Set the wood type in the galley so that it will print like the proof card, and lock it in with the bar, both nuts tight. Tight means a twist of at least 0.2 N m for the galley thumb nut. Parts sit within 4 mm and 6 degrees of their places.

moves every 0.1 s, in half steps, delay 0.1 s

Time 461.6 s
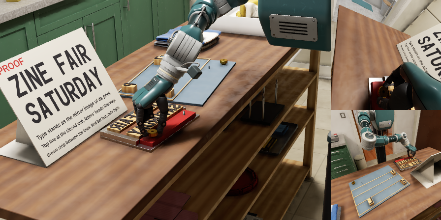C524 R484655564500600499408500461015t515526624i515565625m507545562r490543556l478542551e532594652

Rt500496500i500505500m500499504r500499504l501498502
Rt500497500m500499506l500499503
Rt500499500m500500507r500498507l501498505
Rm500500506r500500504l500499504
R500500498502492500500m499500505r500501503
R501500496502478500500m499499503r500500502l500500502
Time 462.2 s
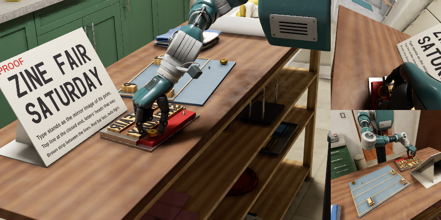C524 R484655564500600499408500461018t515523625i515569625m507544571r490541563l478540556e532593652

R500498498500466500500m500500502
R500498498500462500500l500500502
R500500498500462500500m500500501r500499501e490456510
R501500496500460500500
R501500496500460500500r500499501l501499501
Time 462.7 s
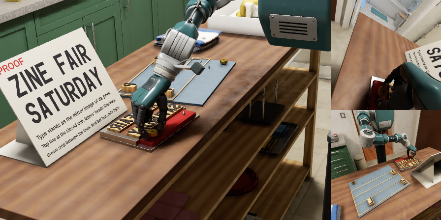C524 R484655564500600500424500436018t515524625i515570626m506543574r490541565l478540559e530584654

R500500498500462500500
R502500498500462500500
R502500498500462500500
R502500498500462500500
R500498498500462500500e482464488
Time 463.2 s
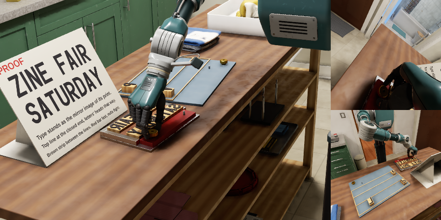C524 R484655564500600500449500414018t515524625i515570626m506543574r490540566l479539560e525572653

R500498500500462500500
R502500498500460500500
R500500498500460500500
R501502496500460498500
R503500497498470498500
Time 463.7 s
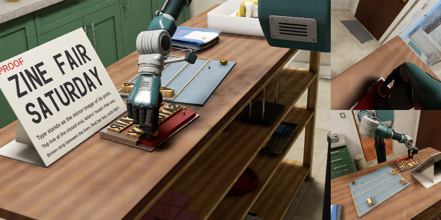C524 R483655564500600500481500402018t515524625i515570626m506543574r490540566l479539560e523573651

R503500497500484500500
hold
hold
R500500498500500500500t500506500i500494500
hold
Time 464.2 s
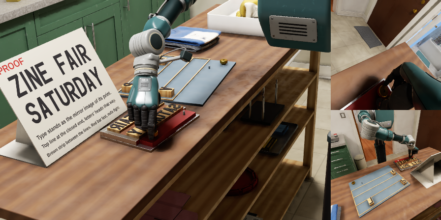C524 R484655564500600500491500400018t515524625i515570626m506543574r490540566l479539560e524575651

Rt500506500i500494500
Rt500505500i500499500
Rt500506498i501492498
Rt501516495i503482494m500500498r500501498l500500498
Rt502525490i504473489m500500497r500500497
Rt503527489i505472488m500500497r500500497l501500497
Rt503527489i506472488m500500497r500500497
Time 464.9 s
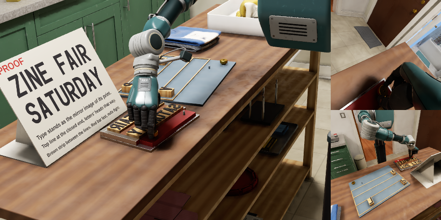C524 R484656564500600500491500400008t515531624i515564625m506543571r490540563l479539558e524575651

Rm500500497r500500497l501501497
Ri505472489m500500497r500500497
Rm500500497r500500497l500500498
Rm500500497r500501497l500500498
R503498497500502500500
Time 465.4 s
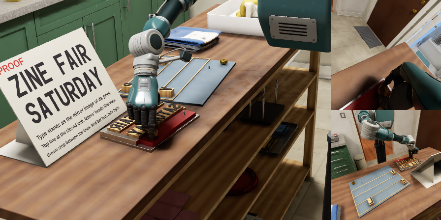C524 R483656564500600500491500400008t515531624i519564626m506543566r490540559l479539554e524575651

R503500497500514500500m500500497r500501498l500501498
R503500497500528500500
R503498497502536500500e499474504
R503498497502536500500t507527490i501472488m500501499r500501499l500501499e505488507
R502498498500538500500
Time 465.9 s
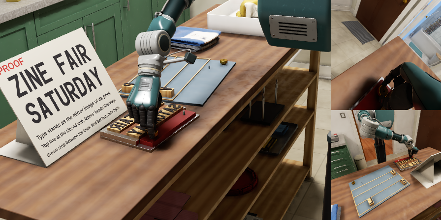C524 R484655564500600500470500405008t512531624i518564626m506544563r490541557l479541552e524571652

R502498498500538500500
R500500498500538500500t508528489i504473489r499501499
R500500498500538500500
R500498498500538500500
R501498496500536500500e517540506
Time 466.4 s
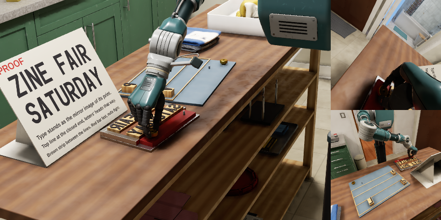C524 R484655564500600500441500419009t513530624i516564625m506544563r490543556l478541551e528578655

R501498496500524500500
hold
Rt510528489m500501500
hold
hold
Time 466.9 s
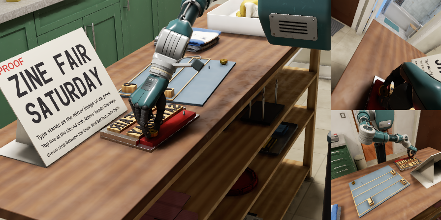C524 R484655564500600499433500426009t513530624i516564625m506545563r490543556l478541551e529581655

hold
hold
Rt511528489
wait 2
R503498495500518500500
R503498495500534500500
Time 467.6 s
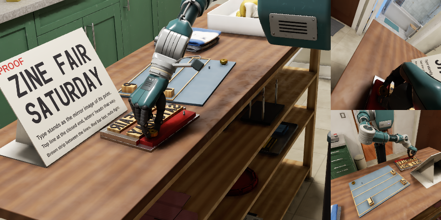C524 R484655564500600499433500426010t514530624i516564625m506545563r490543556l478541551e529583655

R503498495500542500500
R503498495502542500500
R503496495502544500500
R503496495500542500500t512529489e501532484
R503496495500528500500
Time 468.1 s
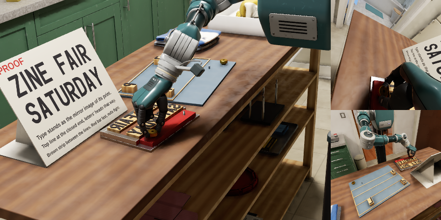C524 R484655564500600500412500453009t512530624i517564626m506545563r490543556l478541551e532593652

Rt515529488
hold
R504498491
hold
Rt507515496i501487496
Rt499500500i500501500
Rt500499500
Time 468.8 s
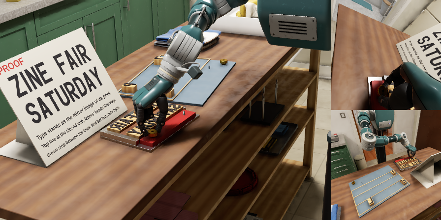C524 R484655564500600500408500461010t513530624i516563625m506545563r490543556l478541551e532594652

Rt502499500i501501500
Rt502499500i500501500
Rt502499500i500502500
Rt502495500i500505500m500499504r500500503l500500502
Rt502496500i499504500m500498507r500499503l500499503
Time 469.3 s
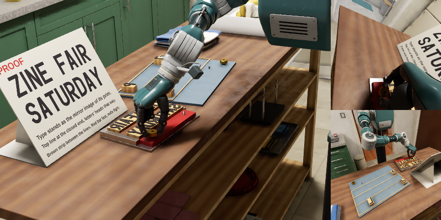C524 R484655563500600500408500461015t513526625i516567626m506545563r490543556l478541551e532594651

Rt501498500i499502500m500498508r500498507l501498506
Rm500500506r500499504
R502500498500492500500t501501500m500500502l500500503
R502500498500478500500m500500502r500500502l500500502
R500500498500468500500m500500502
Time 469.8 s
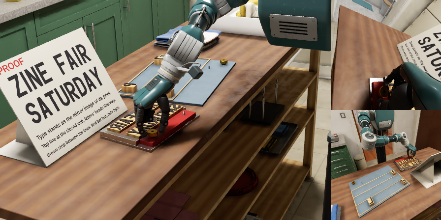C524 R485655563500600500409500458018t515523625i515570626m506543572r490541562l478540557e532593652

R498500498500462500500r500500502
R500500498500462500500r500500502l501500501
R500500498500462500500
R501500496500462500500e485452505
R500500498500462500500
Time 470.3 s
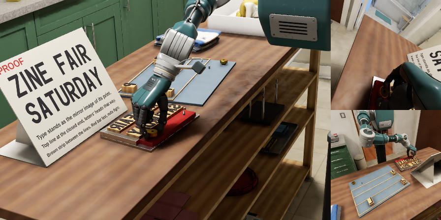C524 R484655564500600500427500431018t515524625i515570626m506543574r490541565l479539559e530584655

R500500498500462500500
R500500498500464500500
R500500498500464500500
R500500498500464500500e482466488
R500500498500462500500e490484492
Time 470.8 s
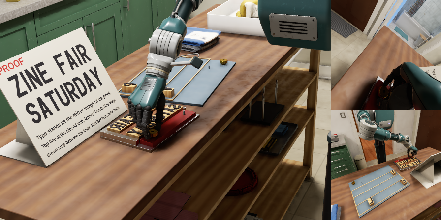C524 R484655564500600500453500412018t515524625i515570626m506543574r490541565l479539559e524572653

R500500498500462500500
R500498498500462500500
R502500498500462500500
R503500497500470500500
R503500497500484500500
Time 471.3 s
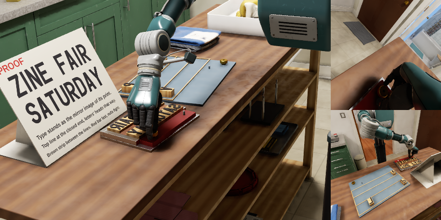C524 R484655564500600500484500401018t515524625i515570626m506543574r490541565l479539559e524575651

hold
hold
Rt500506500i500494500
hold
Rt500505500i500494500
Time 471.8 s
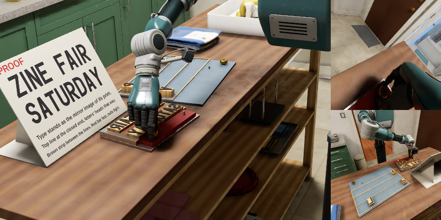C524 R484655564500600500488500401012t515527625i515566626m506543574r490541565l479539559e524575651

Rt500500499i500496500
Rt501514496i502485495m500500499r500500499l500500499
R500500498t503529489i505472488m500500497r500500497l500500497
Rt504539482i507463480
Ri507465481m500500497r500500497l501500497
Ri507464481m500500497r500500497
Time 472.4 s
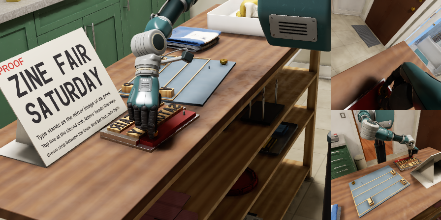C524 R484656564500600500488500401009t516530624i515563625m507544571r490541562l479539556e524575651

Rm500500497l501501498
Rm500500497r500501497l500500498
hold
R502500498m500500497r500501497l500500498
hold
Rm500500497r500501498l500501498
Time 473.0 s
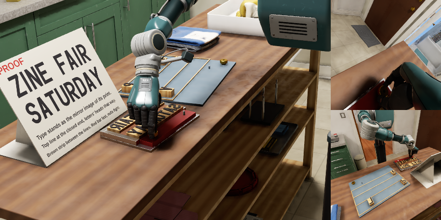C524 R484656564500600500487500401009t516530624i516563625m507544566r490542558l479540553e524575651

hold
hold
R502500498500514500500m500501499r500501499l500501499
R502502498500528500500
R502500498500536500500e505490507
R502500498500536500500
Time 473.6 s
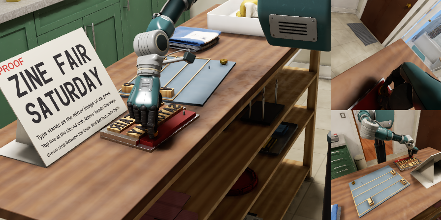C524 R484656564500600500475500403009t514530624i516563625m507545563r490543556l478541551e524573652

R502500498500538500500
R500500498500536500500
R500500498500524500500t511536483i506464481
hold
hold
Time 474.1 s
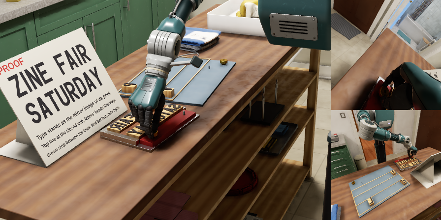C524 R485656564500600499451499413008t509531623i517563625m507545563r490543556l478542551e526576654

Rt514537483
hold
R498500500502508500500
R500500498502522500500t515537482
R500500500502534500500
R498500500500540500500
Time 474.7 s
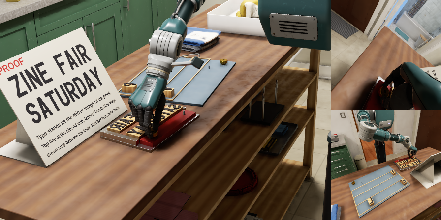C524 R485656563500600500444500417008t508531623i517563625m507545563r490543556l478542551e528580655

R498500500500540500500t517537482e516542501
R498498502500540500500
R498498502502532500500t519537482i506465482
hold
Rt520538482
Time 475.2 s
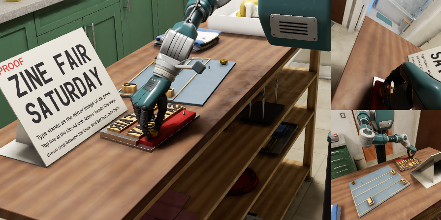C524 R485656563500600499422500437008t508531623i517562625m507545563r490543556l478542551e532589655

hold
Rt521538481i506466482
R500498502500506500500
R500500502500518500500
R498500502502530500500
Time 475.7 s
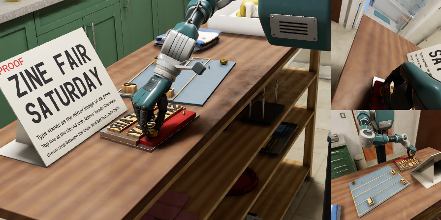C524 R484656563500600499421499439008t509530623i517562625m507545563r490543556l478542551e532590655

R498498502502538500500
R498498502502538500500
R500498502500526500500t521539481i506466483
R497498505502514500500
Rt492511495i505477487
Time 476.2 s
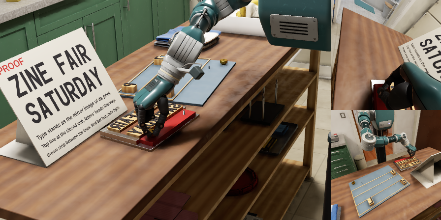C524 R483655563499600499408499460000t530559612i519544618m507545563r490543556l478542551e533596652

Rt489503501i503485492
Ri503485491
Rt490504499
Rt490504498
hold
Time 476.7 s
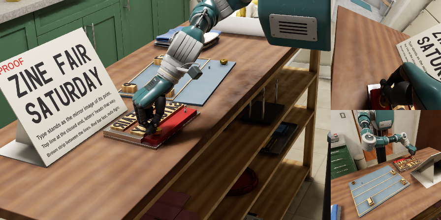C524 R484655563499600499408499462000t529561612i519543619m507545563r490543556l478542551e533596652

hold
Rt490503499
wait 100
R502498500
R498494498t489498502i502489493m500501499r499501499l500501499
R497486497t488492506i501495498m500501498r499501498e488482499
R497482495t489489507i500499500
R499478494t488487507i499504502m500499502r500499501l500499501
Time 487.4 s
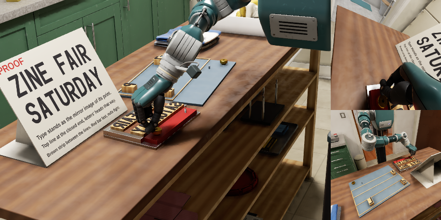C524 R483653564500600499408499462000t530559613i519543620m507546561r489544555l478542550e532594652

R501480494t487479509i498512504m500499504r500498504l501499504
R505480497t487470509i497523505m500498508r500497507l501498507
R504484499t488474509i497518504l501498506
R504488501t490476506i498518503
R504494499t496485502i499512501m499500502r500500502l500500502
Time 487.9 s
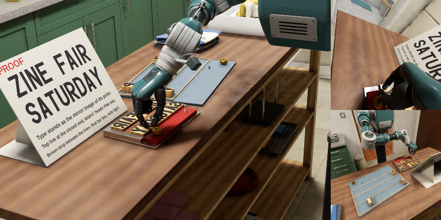C524 R483649563500600500408500461007t517532623i515564625m507543569r490540561l478540556e531592652

R504496499m499500502r500500502l500500502
Rt499494500m500500502
Rm500500502r500500502
Rm500500502r500500502l501500501
Rm500500502
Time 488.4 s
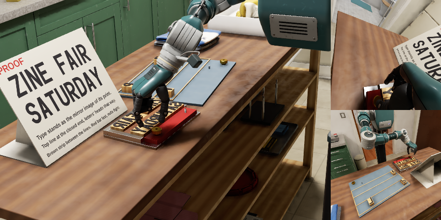C524 R484648564500600500408500461024t515520624i515574626m506543573r490540565l479540559e531592652

Rm500500502r500500501
hold
R502502498500492500500i500499500
R504504499500478500500
R505504503500468500500t500501500
R505502503500464500500
R507504504500462500500i500499500
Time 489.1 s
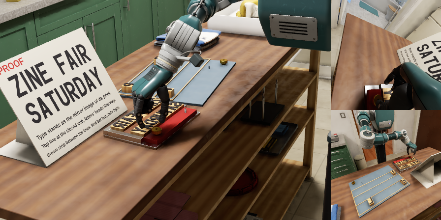C524 R484649564500600499415500447023t515520624i515574626m506543574r490540565l479540559e532588655

R507506504500462500500
R507506504500462500500t500501500i500498500e495458511
R507504504500462500500
R507504504500464500500t500502500i500496500
R507506504500464500500t500501500i500499500
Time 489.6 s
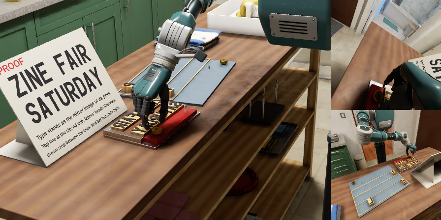C524 R486650566500600500437500422021t515521624i515572626m506543574r490540565l479540559e531578658

R505504503500462500500
R504504501500462500500
R502504498500464498500t500501500i500499500
R502504498500464498500
R500506498500470500500
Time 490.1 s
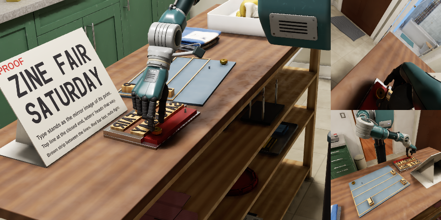C524 R487651567500600500464500407020t515522624i515571626m506543574r490540565l479540559e527570656

R500512498
R503516497
R501516496
R501514496
R501510496
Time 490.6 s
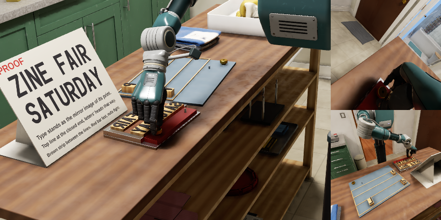C524 R487654567500600500474500403019t515523624i515571626m506543574r490540565l479540559e527573655

R503506497e497500497
R500502498
R500502498
hold
hold
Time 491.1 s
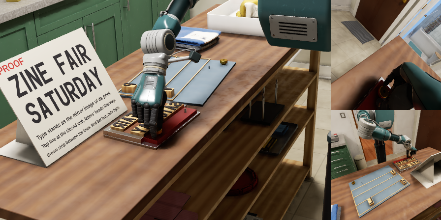C524 R486656567500600500474500403019t515523624i515571626m506543574r490540565l479540559e526573655

hold
Rt500502500i500496500
Rt500504500i500494500
Rt500504500i500494500
Rt499504500i500493500
Rt499504500i500495500
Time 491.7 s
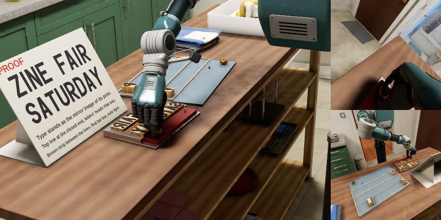C524 R487656567500600500474500403013t516526624i515566626m506543574r490540565l479540559e526573655

Rt500505499i501492498
Rt502519494i504479492m500500498r500500498l500500498
Rt504531488i506468485m500500497r500500497
Rt504535485i506465482m500500497l501500497
R502498498500510500500t503535485i506465482m500500497r500500497
R500498498500520500500m500500497r500500497l501500498
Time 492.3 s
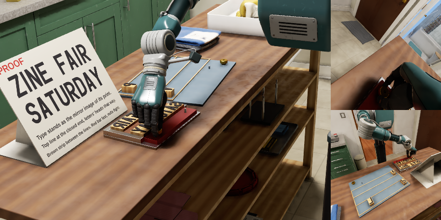C524 R487656567500600500474500404009t516529624i516562626m506543571r490540563l479540557e526573655

R500500498500526500500t503528489i505471487m500500497l500500498
R500500498502526500500t503523492i504475490m500500497r500501497l500500498
R498500498502518500500t504525491i504474489m500500497l500500498
Rt506529489i505471487m500500497r500501497l500501498
Rt507532487i505468485m500500497l500501498
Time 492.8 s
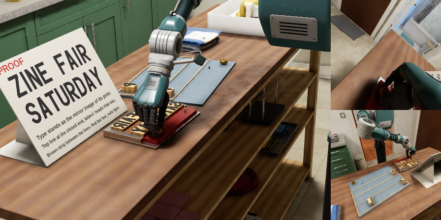C524 R487656567500600500457500410009t514529624i519562626m506543566r490541559l479540553e527573656

Rt505525491i501474489m500500497r500501498l500501498
Rm500501498
Rt507529489i506472488r500501499l500501499
Rt507533486i506469485m500501499r500501499
R498500502500508500500t508536484i507466483
